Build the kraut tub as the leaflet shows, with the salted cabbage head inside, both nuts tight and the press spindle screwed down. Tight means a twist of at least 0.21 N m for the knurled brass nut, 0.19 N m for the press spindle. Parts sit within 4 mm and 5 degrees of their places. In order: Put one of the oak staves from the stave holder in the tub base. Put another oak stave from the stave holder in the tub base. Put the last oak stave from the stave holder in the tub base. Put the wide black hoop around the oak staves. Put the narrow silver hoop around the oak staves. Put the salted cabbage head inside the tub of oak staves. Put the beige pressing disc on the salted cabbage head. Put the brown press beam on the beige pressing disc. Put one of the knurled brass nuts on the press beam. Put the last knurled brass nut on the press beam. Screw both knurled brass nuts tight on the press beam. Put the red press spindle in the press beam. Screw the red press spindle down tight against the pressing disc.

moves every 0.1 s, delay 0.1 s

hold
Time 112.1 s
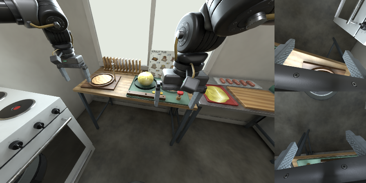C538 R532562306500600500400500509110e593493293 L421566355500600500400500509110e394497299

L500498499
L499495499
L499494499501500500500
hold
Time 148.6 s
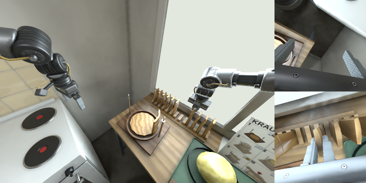C538 R601625356519597517568499427012e621534301 L419589334500600500413500550110e376505291

R478482480e497483496
R468490472500498499500
R462494472500495500500
R460495485500486500500
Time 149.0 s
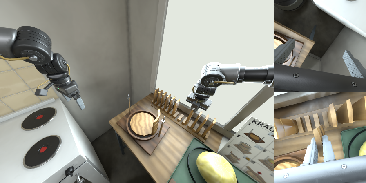C538 R590618347519596518570500428012e620527299 L419589334500600500413500550110e376505291

R462496504499476500500
R463497522499467500500
R464498533500461500500e483500511
R465498538500459501500e482500511
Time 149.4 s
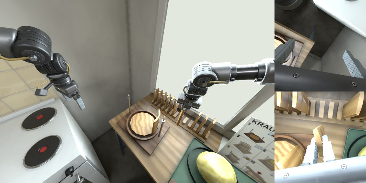C538 R574616351511597523592499460012e613525303 L419589334500600500413500550110e376505291

R465498537500459501500
R462499531501461500500
R459500524501466500500
R459503511501479501500
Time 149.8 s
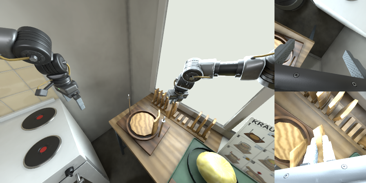C538 R558616365497597525599499517012e604526308 L419589334500600500413500550110e376505291

R461506499501490501500
R466508492
R472509491500499500500
R480509493
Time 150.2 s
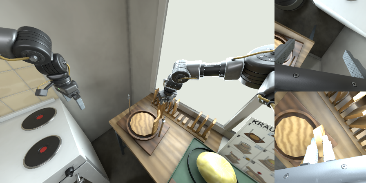C538 R543619365492597525595500531012e595528313 L419589334500600500413500550110e376505291

R486508495
hold
R498501499
hold
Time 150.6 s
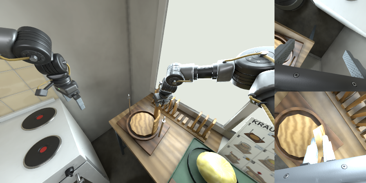C538 R538622363492597525595500531012e591530315 L419589334500600500413500550110e376505291

hold
R500500499
R499501498e497498500
R498503497e498498500
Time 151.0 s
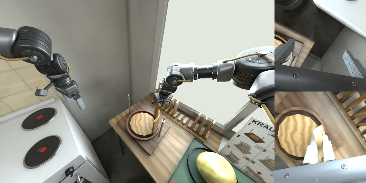C538 R538622363492597525595500531012e590530315 L419589334500600500413500550110e376505291

R498503496
R498503496
R499505498
R499506499
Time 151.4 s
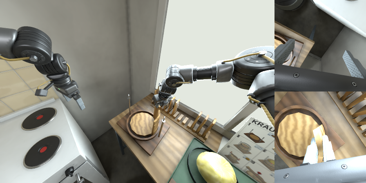C538 R537623361492597525595500531012e590530315 L419589334500600500413500550110e376505292

R500506500
R499505500
R499505500
R499505499
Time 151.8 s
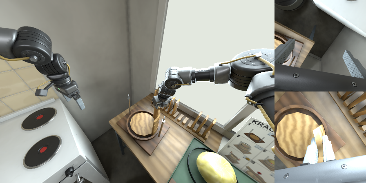C538 R537626362493597525595499531012e589532316 L419589334500600500413500550110e376505291

R499505499
R499506499
R499506499
R499506499
